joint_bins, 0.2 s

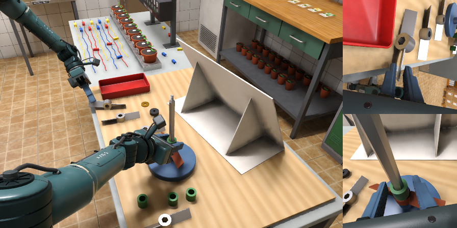R joints 81 -7 -123 66 7 -22 -77, 565 194 102, 59 64 -50, 74 -68 0, 44. L joints 43 96 -101 84 2 49 -67, 278 495 45, 45 -61 -66, 7 -71 70, 13. Torso joints 506. Camera 525 -356 656, 5 77 -63, 100 -6 0

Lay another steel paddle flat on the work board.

128 128 128 128 128 128 128 101 128 127 128 128 129 127 127 31 128
